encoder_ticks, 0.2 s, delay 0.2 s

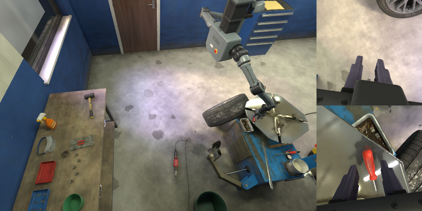R joints 1 71 -35 64 -52 -4 11, 270 -655 38, 0 0 -100, -85 52 0, 42. L joints 53 89 -62 121 -59 4 28, 408 375 323, 27 -32 -91, -96 0 -28, 26. Torso joints 545. Base. Camera -1025 -1152 1571, 16 53 -84, 96 -29 0
2062,2853,1645,2774,1461,2006,2169,42,2655,3064,1340,3421,1373,2089,2367,26,545,0,0,2048

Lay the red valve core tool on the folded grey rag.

2095,2809,1624,2716,1469,1998,2121,42,2655,3064,1340,3421,1374,2089,2368,26,545,0,0,2048
